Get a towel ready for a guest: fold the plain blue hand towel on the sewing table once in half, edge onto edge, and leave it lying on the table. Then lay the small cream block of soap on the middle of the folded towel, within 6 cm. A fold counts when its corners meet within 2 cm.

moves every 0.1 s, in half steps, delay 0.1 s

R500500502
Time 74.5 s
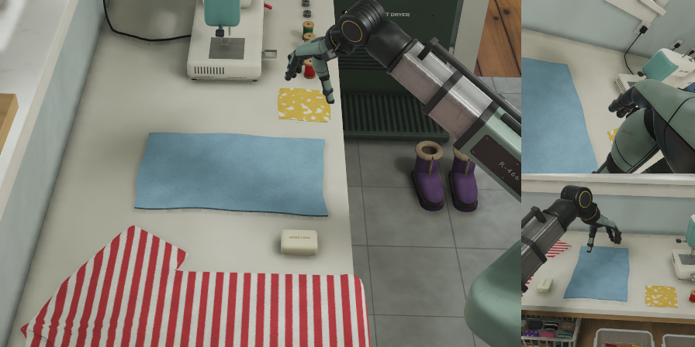C541 R525771625500600500430500572096t515488623i521606624m504606625r487607622e566730595

hold
Ri501500500r500489501
Ri502500500m501500500r500458494
Rm502500500r502437467
Rm502500500r503451448
Ri501500500r502480459
Rr501497481
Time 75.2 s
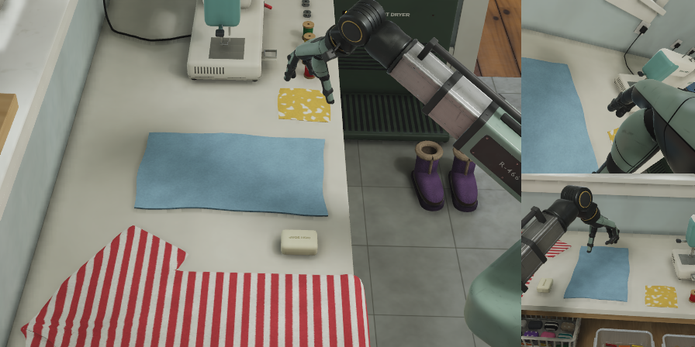C541 R525771625500600500430500572096t515488623i523606624m506606625r489542589e566731596

Rr500499493
Ri500498501r500501495
R503504507500494500500t500504501i500493501m500496500
R504512513500486500500t500507501i500490501m500493500
R509526524500474500500t500509501i500489500m500490500
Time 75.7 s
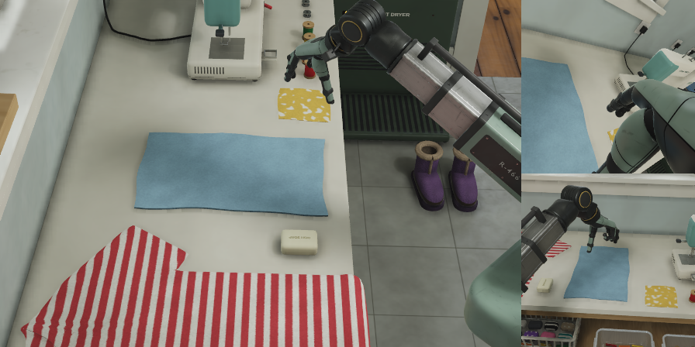C541 R525771625500600500430500571096t515489623i524602625m506605625r490540567e566731596

R511538532500462500500t500510501i500490500m500490500
R514546539500454502500t500510500i500490500m500490500
R514550541500450502500t500511500i500490500m500489500
R516550543500450502500t500510500i500490500m500489500
R516550543500450502500t500510500i500490500m500489500
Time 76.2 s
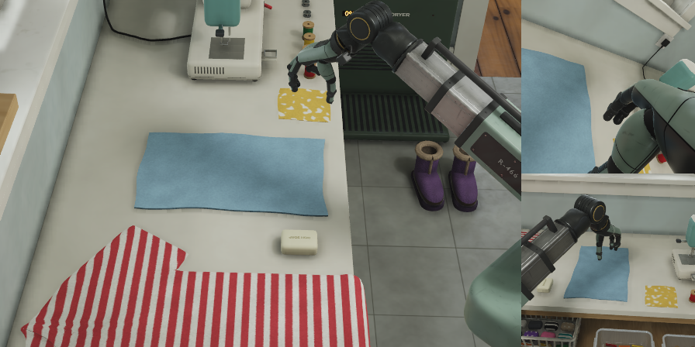C541 R527778631500600500415500552067t515505625i524584626m506589625r490541566e571737605

R516550543500450502500t500510500i500495500m500490500
R514552543500450502500t500510500i500495500m500495500
R514554541500450500500t500503500m500495500
R514554541500448500500t500503500m500496500
R514554539500448500500i500498500m500498500
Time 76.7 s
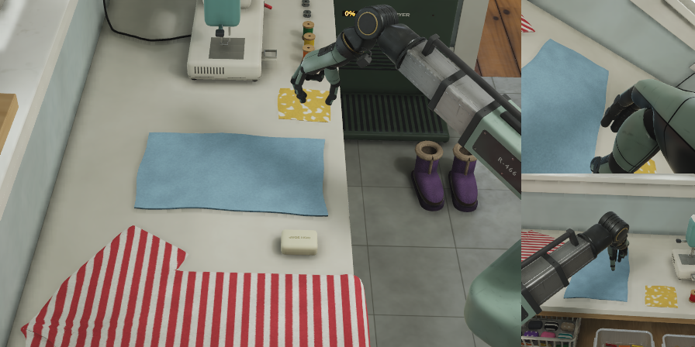C541 R530789639499600500402499520041t515519625i524574626m506576625r490541566e575745620

R513554536500448502500t500507499i500496499m500497499r500500498
R511554532500450502500t500501500i500499500m500499500r500499500
R510550530500450502500i500501500
R508542526500454500500t500498500r500500501
R507532519500460500500
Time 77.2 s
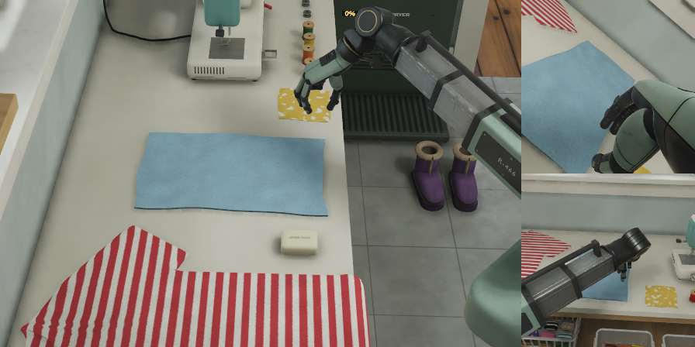C541 R533799646498600499401498485035t515522624i524571625m506572625r490540566e575754635

R504520513500470500500
hold
hold
hold
hold
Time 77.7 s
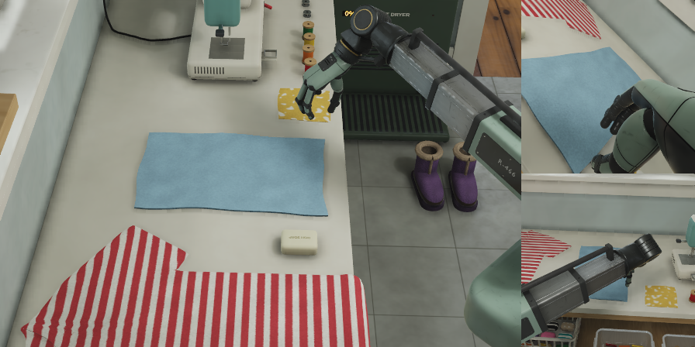C541 R534804648498600499406498466036t515521624i524572625m506572625r490540566e574757642

R500502502
R496520501
R490542500
R486568500500498500500
R482584499
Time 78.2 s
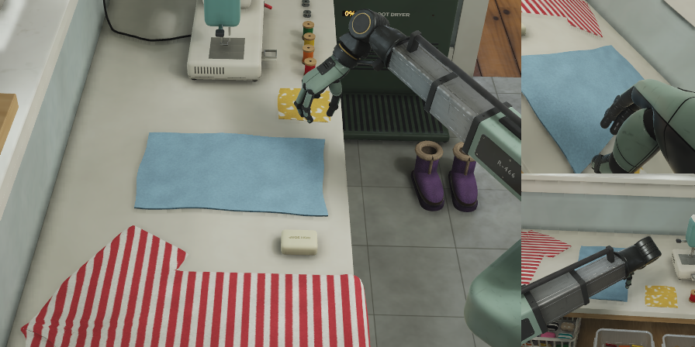C541 R533808648499600499406498466036t515521624i524572625m506572625r490540566e573760642

R486588500
R490580499
R496564499500498500500
R498548500
R500532500
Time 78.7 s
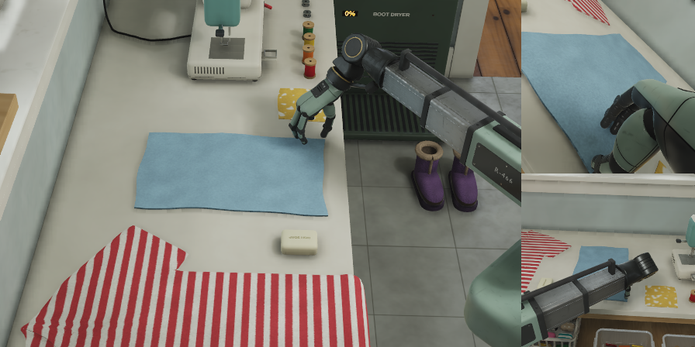C541 R531823648499600499407498464036t515521624i524572625m506572625r490540566e571773642

R500520502
hold
R500508502m500501500
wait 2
R498504500t500503500i500497500m500497500
R494502499t500504500i500495500m500496500
R492502499m500496500
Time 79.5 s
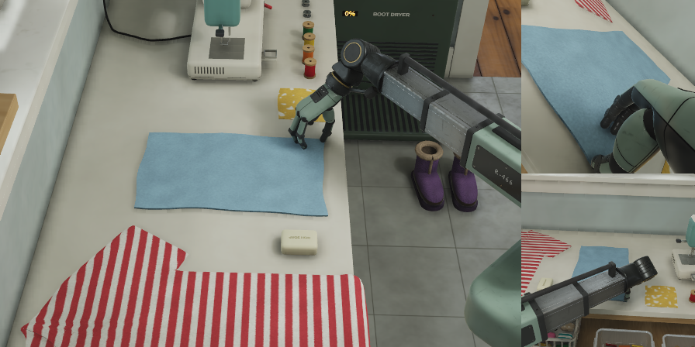C541 R531826648499600499407498464035t515521624i524571625m506571625r490540566e571776642

R492502499t500504500i500495500m500496500
R492502499t500504500i500495500m500496500
R492502499t500504500i500495500m500496500
R492502497t500504500i500495500m500496500
R492502497t500504500i500495500m500496500
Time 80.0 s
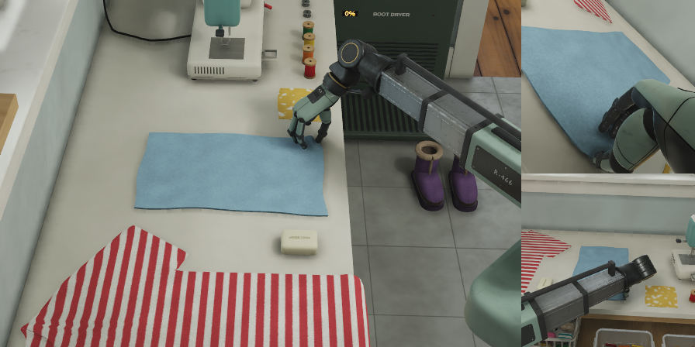C541 R529826647499600499407498464023t515526624i524564626m506564625r490540566e569776642

R492502497t500504500i500494500m500496501
R492502499t500504500i500494500m500496501
R492502499t500504500i500494500m500496500
R492502499t500505500i500494500m500495500
Rt500505500i500493499m500495500
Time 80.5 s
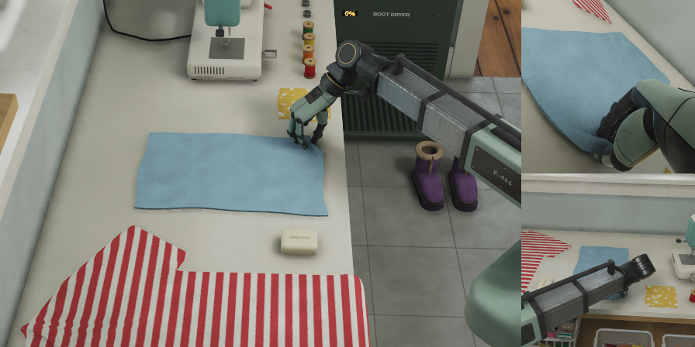C541 R527826647499600499407498464010t515532624i524556626m506557625r490540566e568776641

Rt500505500i500493499m500495500
Rt500505500i500494499m500495500
R500502500t500507500m500495500
R498492500t500502499m500494499
R494480501t500507498i498496499m500497498
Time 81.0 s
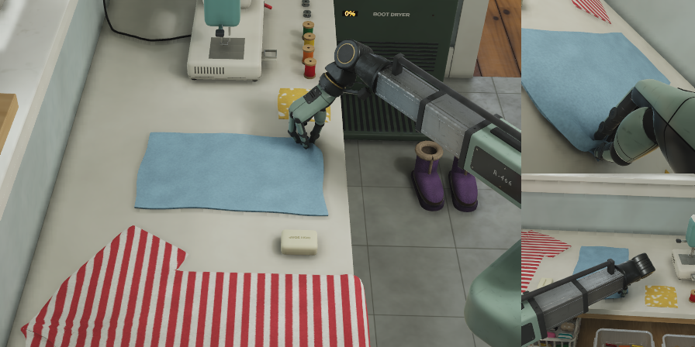C541 R527825647499600499407498464003t515534626i525550626m506552627r490540566e567775641

R484458502t500513497i497493498m500494497r500500498
R476440500t501518495i497492497m499493496r500500497
R478448501t501518495r500500497
Rr500500497
Rr500500497
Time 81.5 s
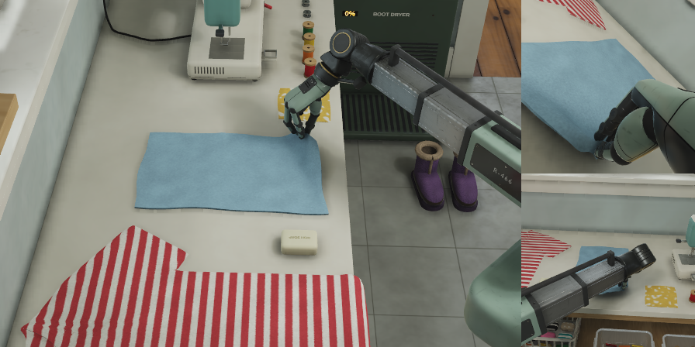C541 R523818647499600499407499464001t515534626i525550626m506552626r490540563e565769641

Rr500500497
Rr500500497
R500498500r500501497
Rr500501497
hold
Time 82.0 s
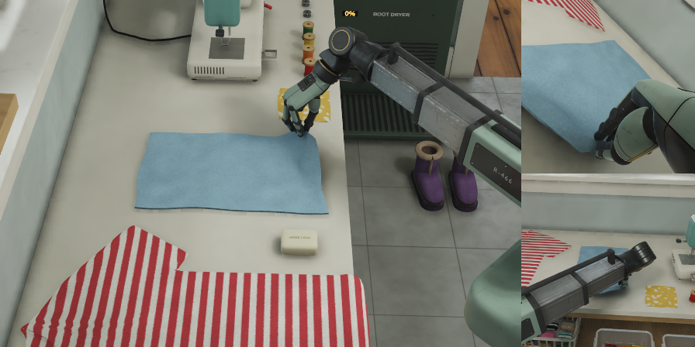C541 R523817647499600499407498464001t515535626i525550626m506552626r490541558e564768641

R494486501r500501498
R479462503500502500500
R457436504500504500500r500502499
R435418504
R414414505500506500500
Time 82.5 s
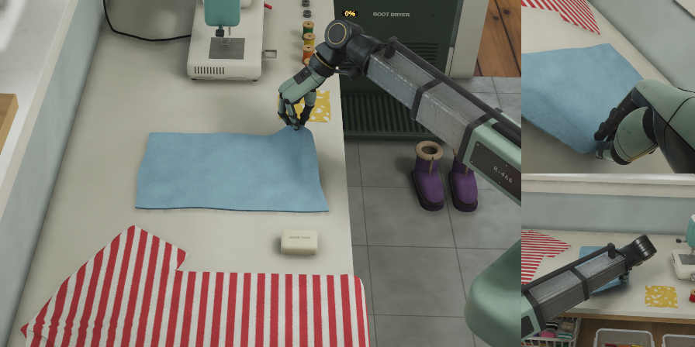C541 R519811647499600499406499465001t515535626i525550626m506552626r490543556e562764642

R398420507500506502500
R385432509500508502500
R375446507500508502500
R371464509500508500500
R367480508
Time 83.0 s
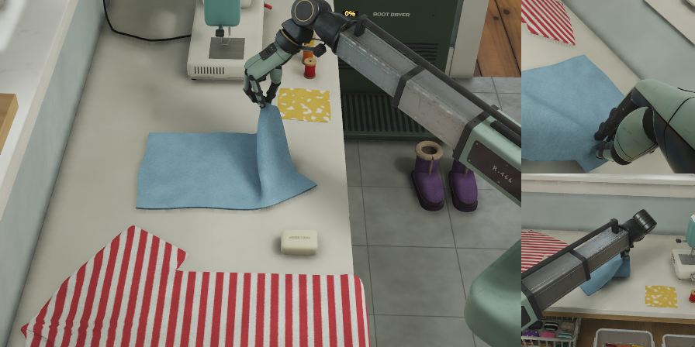C541 R498797648499600499405498470001t515535626i525550626m506552626r490544555e544751644

R365496508502506500500
R367512508500506502500
R369528509500508502500
R374542507500508502500
R379556508
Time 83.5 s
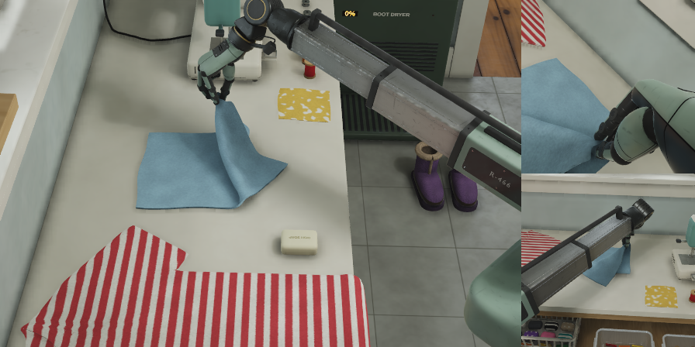C541 R472798650499600499403499474001t515535626i525550626m506552626r490544555e520750646

R386568507502506502500
R398578507500508500500
R412582505500508500500
R431578504
R449570504502506502500
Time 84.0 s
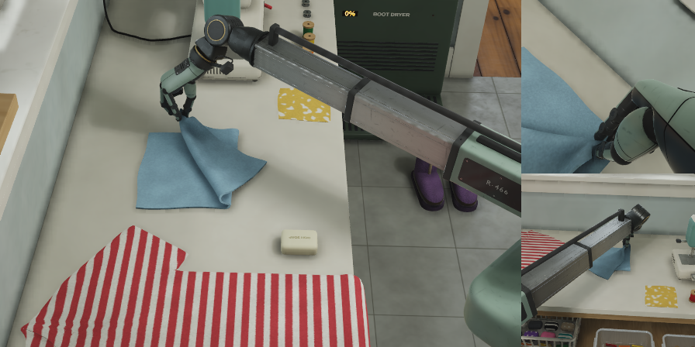C541 R451812652499600499402499479001t515535626i525550626m506552626r490544555e499762647

R463558503
R475544502
R486528502500502500500
R494516501
hold
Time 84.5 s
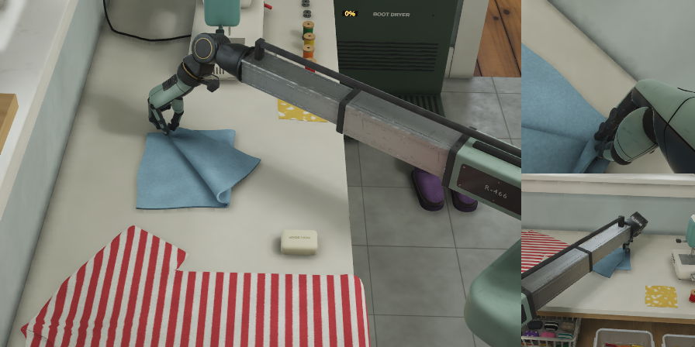C541 R444822652498600500402498481001t515535626i525550626m506552626r490544555e492772647

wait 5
R502496502
hold
hold
hold
hold
Rt501509496i499499499m500499497r500499502
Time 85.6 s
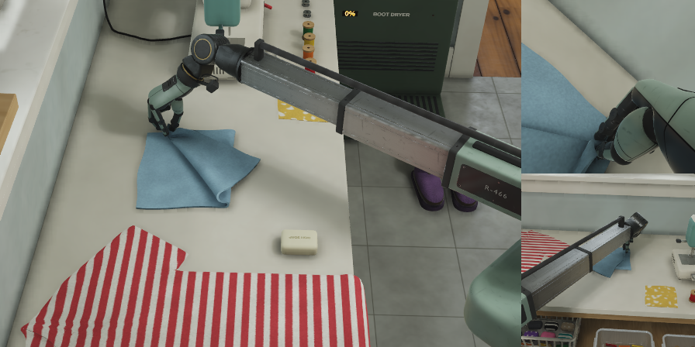C541 R444823652499600500402499481001t515535626i525550626m506552626r490544555e492773647

Rt501496499i501512501m500511499r500499505
Rt500488499i500517500m500518500r500496508
Rt500486500i499519499m500519500r500498507
Ri499514499m500511500r500499505
Rt500496500m500504500r500500503
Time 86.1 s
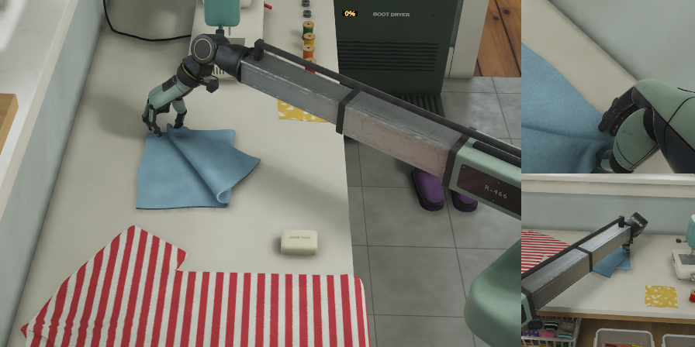C541 R444823652499600500402499481031t515523625i524568625m506571625r490540564e492773648

hold
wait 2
R500496500
R500480500
R502460500
R506434499
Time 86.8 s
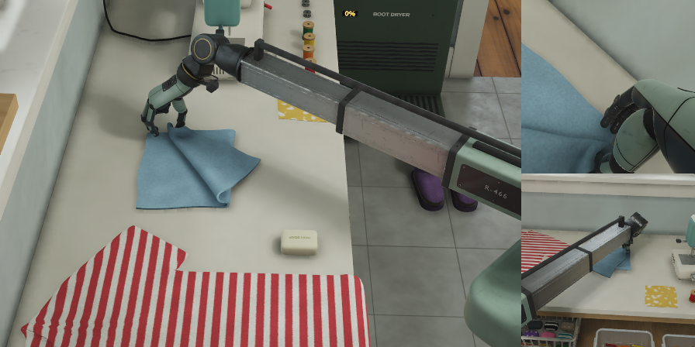C541 R444822652499600500402499481037t515521625i524573625m506573626r490540566e492772647

R517418496
R549422485500496500500
R585438474500494500500
R617462463500490500500
R632476457500488500500
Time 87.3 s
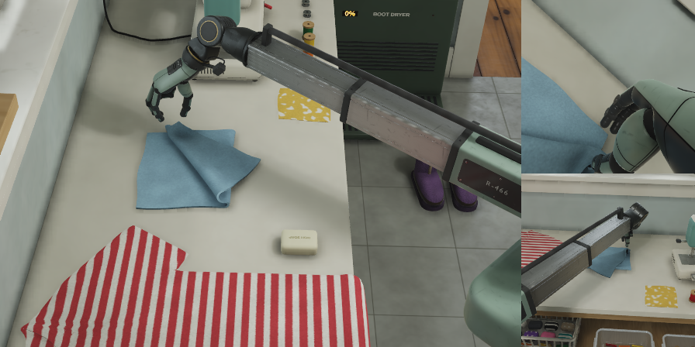C541 R450809651499600500402499480037t515521625i524573625m506573626r490540566e497761646

R638488454500486500500
R640492455498486500500
R640494455498486500500
R638494454498486500500
R630494459500486500500
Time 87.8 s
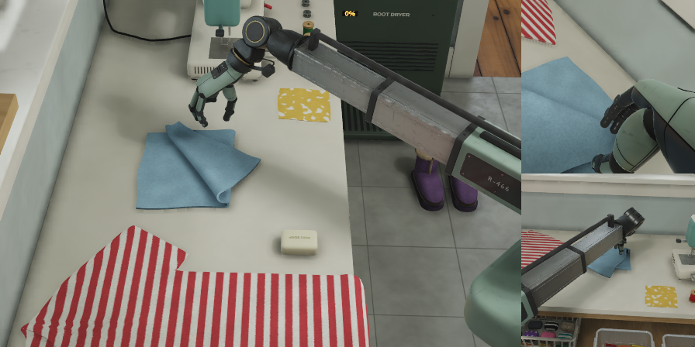C541 R476806641498600500404498471037t515521625i524573625m506573626r490540566e522758638

R615494463500486500500
R591496471500486498500
R568498480500488498500
R540498488
hold
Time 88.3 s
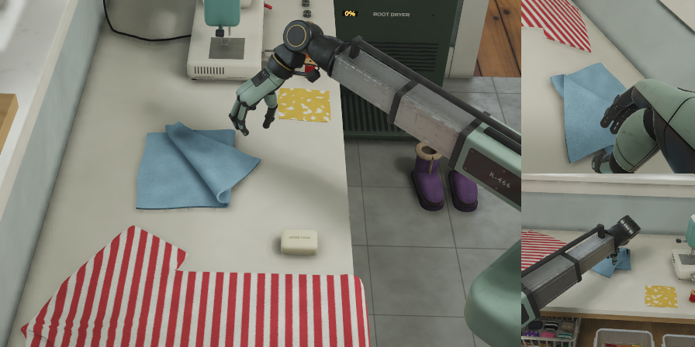C541 R498805634498600500407498462037t515521625i524573625m506573626r490540566e542758632

hold
hold
hold
R488516496500502500500
R475534492500504500500
R462558486500506500500
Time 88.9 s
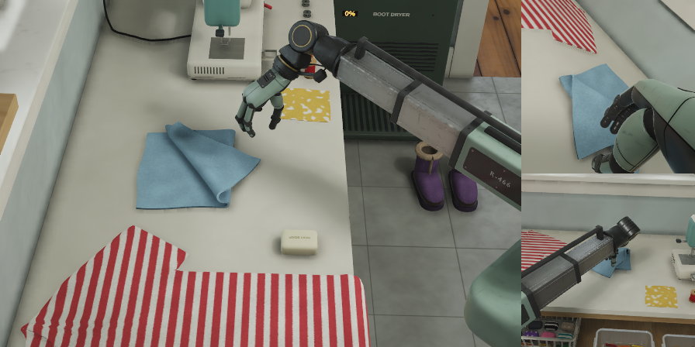C541 R500805633498600500408498461037t515521625i524573625m506573626r490540566e543758631

R456574485500508500500
R462578486500508500500
R475576492500508500500
R486562496500508500500
R494546499
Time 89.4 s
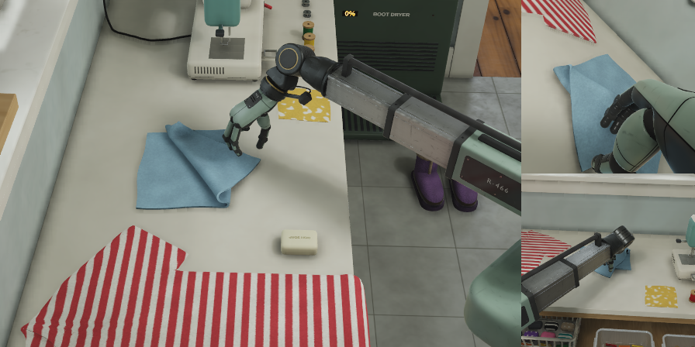C541 R493819631499600500406499465037t515521625i524573625m506573626r490540566e538770628

R500532500500504502500
R500520500
hold
hold
Rm500499500
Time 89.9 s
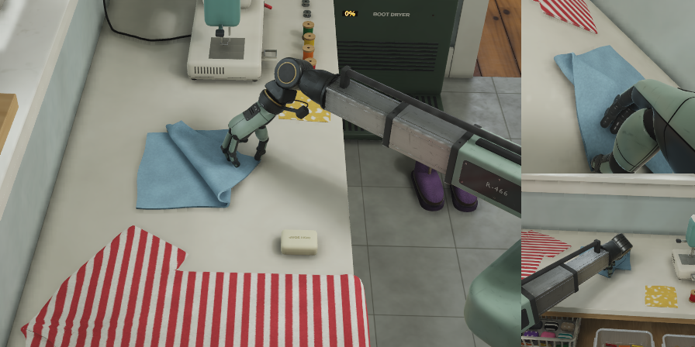C541 R492825630498600500405498468037t515521625i524573625m506573625r490540566e538776627

hold
R502502502t501500500
hold
R500502502t501503500i500498500m500498500
R498502500t500505500i500495500m500495500
R494502499t500505500m500495500
R494502499t500505500i500495500m500495500
R492502499t500505500i500495500m500495500
R492502499t500505500i500495500m500495500
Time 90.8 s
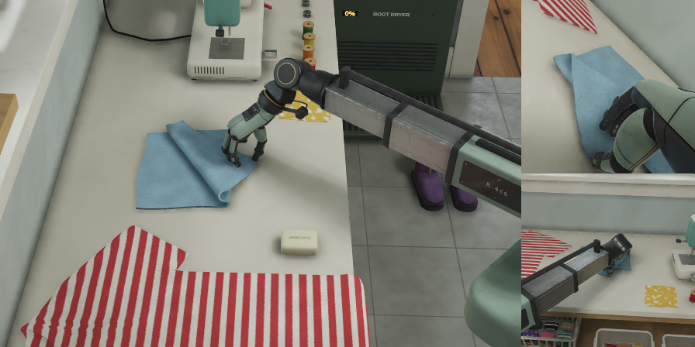C541 R491826630498600500405498468027t515525625i524568625m506567625r490540566e537776627

R492502499t500505500i500495500m500495500
R492502499t500505500i500495500m500495500
R492502499t500505500i500495500m500495500
R492502499t500506500i500495500m500495500
R492502499t500506500i500495500m500495500
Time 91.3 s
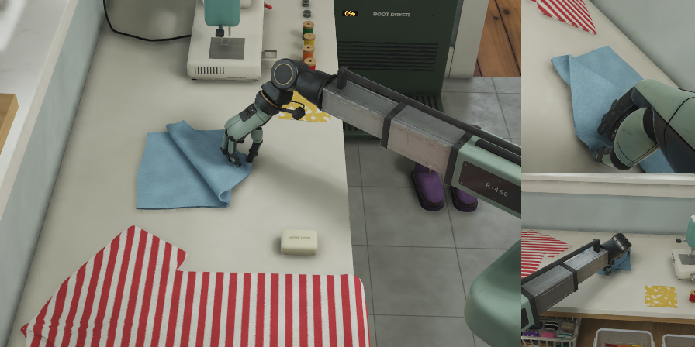C541 R490826629498600500405498468013t515532625i524560626m506560625r490540566e536776627

R492502499t500506500i500494500m500495500
R492502499t500506500i500494500m500495500
Rt500507500i500494500m500494500
R496504499t500509499i499493499m500494500
R498504500t501505498m500493499
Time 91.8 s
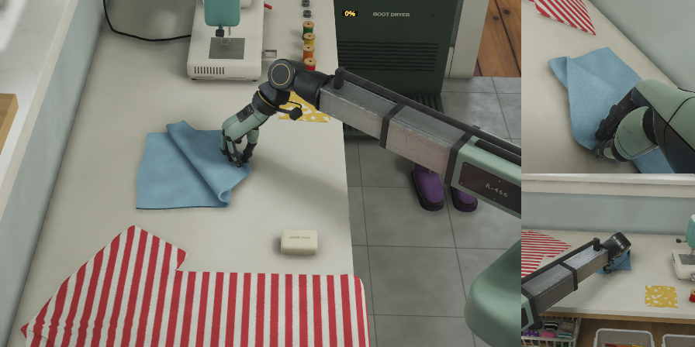C541 R488825629498600500405498468001t514537626i525552626m506554626r490540566e534775627

R498502500t501510497m500496498
R498494500t501515495i498494498m499494496r500501498
R496480499t502520494i498493498m499493496r500500497
R484458496r500500497
R477440492r500500497
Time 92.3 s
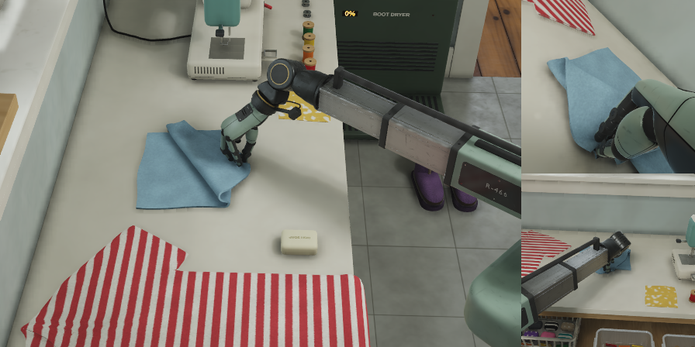C541 R488825629498600500405498468000t514537626i524549625m506552626r490541564e534775626

R479448493r500500497
R486468496r500500497
Rr500500497
Rr500501497
Rr500501497
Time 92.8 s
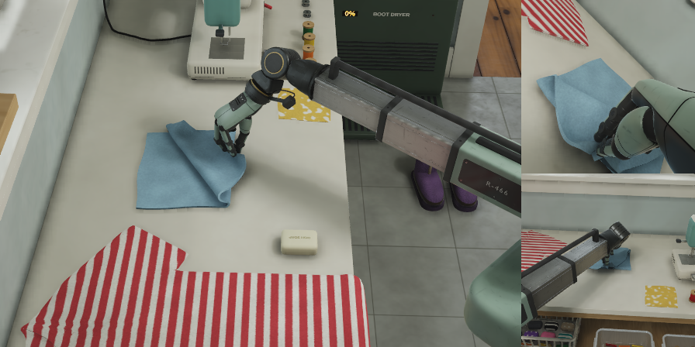C541 R484817628498600500405498468000t514537626i525549625m507553627r490540560e531768626

hold
R500494500r500501498
R491472493
R476446482500496498500r500502499
R454424467500494498500
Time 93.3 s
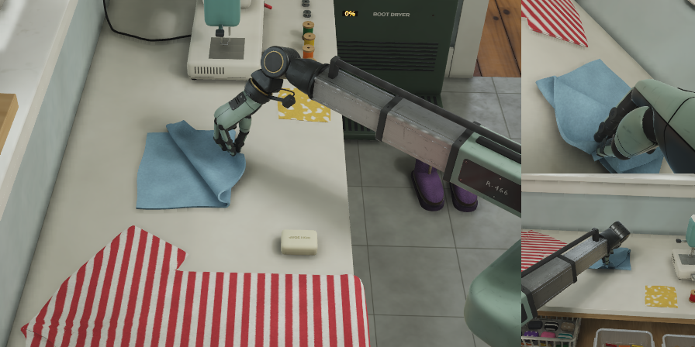C541 R484816627498600500405498468000t514537626i525549625m507553627r490542556e530767625

R432414453500492498500
R414426438500490500500
R401444430500490500500
R394476423500490500500
R391504421500490500500
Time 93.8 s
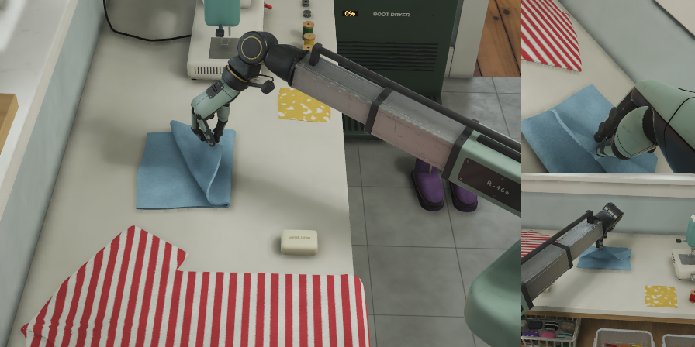C541 R471802618499600500407499463000t514538626i525549625m507553627r490544555e517755619

R394534423500490500500
R402556428500490500500
R416572439500490500500
R431580449498490500500
R449576464500492500500
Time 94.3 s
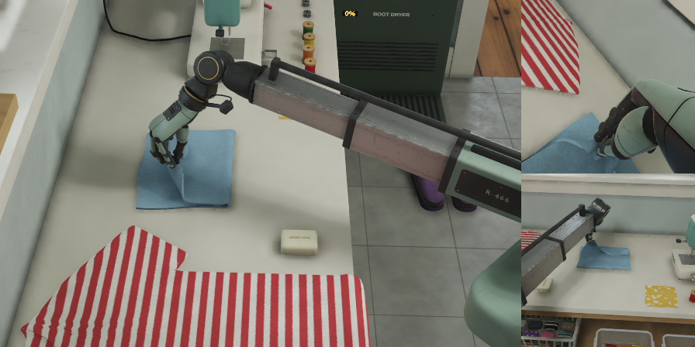C541 R450808604500600500410500457000t515538626i525549625m507553627r490544555e497760609

R463570474500494500500
R476554484500496500500
R485540490
R493522495
hold
